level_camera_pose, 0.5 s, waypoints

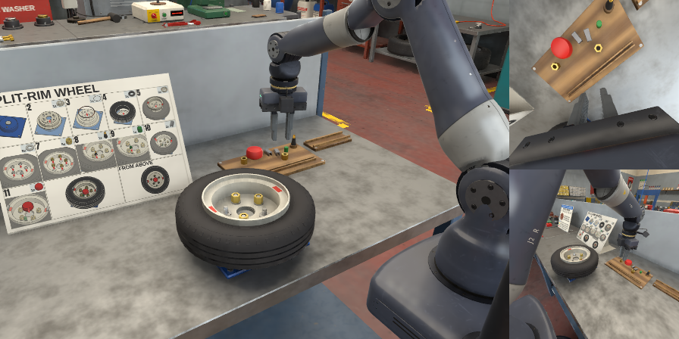R 75 452 1015, 0 100 -1, 99 0 17, 25. Base. Camera 573, 1 48 88, 100 -2 0
R519613504500600499599500517025 B500500500

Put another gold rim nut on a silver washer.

R523623522500600500590500544030
